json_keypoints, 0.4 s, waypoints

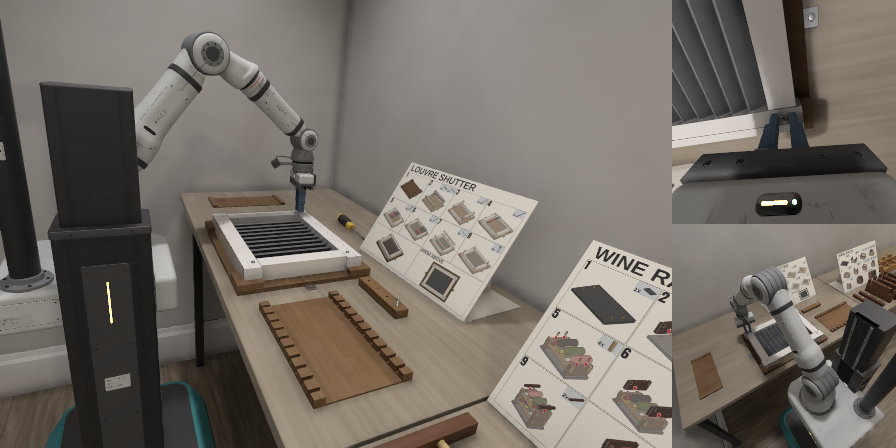R 166 -539 70, 0 0 -100, 100 -8 0, 15. Base. Camera -984 -59 445, 83 -45 -32, -45 -89 9
{"arm": {"points": [165.7, -538.7, 190.1, 148.9, -537.1, 70.0, 183.3, -540.0, 70.2]}, "base": [0.0, 0.0, 0.000]}

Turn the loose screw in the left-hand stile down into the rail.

{"arm": {"points": [165.4, -538.6, 189.7, 155.9, -537.8, 69.6, 175.8, -539.4, 69.7]}, "base": [0.1, 0.0, 0.000]}
